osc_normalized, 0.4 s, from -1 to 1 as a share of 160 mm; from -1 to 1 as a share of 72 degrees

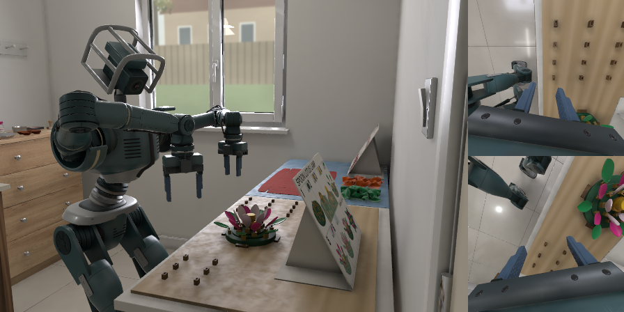R 371 -115 176, 1 1 -100, 66 75 1, 80. L 300 310 158, 0 0 -100, 100 -7 0, 41. Base. Camera 1065 -1068 496, -48 86 -17, 88 48 0

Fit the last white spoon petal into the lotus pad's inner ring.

[-0.009, -0.020, 0.001, 0.000, 0.000, 0.000, -0.45, 0.000, 0.000, 0.000, 0.000, 0.000, 0.000, 0.25, 0.000, 0.000, 0.000]
